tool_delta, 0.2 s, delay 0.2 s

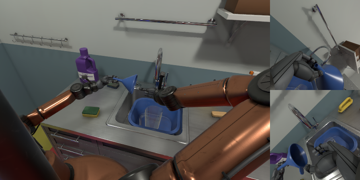R 52 412 574, -79 20 58, 57 59 58, 40, tips 12 13 105, 18 65 105, 3 66 105, -11 66 102. L -99 418 679, 95 -18 -26, -27 -1 -96, 9, tips 12 -25 105, 17 -49 105, 3 -45 105, -11 -42 102. Camera 1567, 1 58 81, 100 -1 0

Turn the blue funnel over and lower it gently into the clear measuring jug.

R501494509503504505501t500499500i500500500m499500500r500500500 L500500500500500500491t503486496i500512495m501501500r500499500
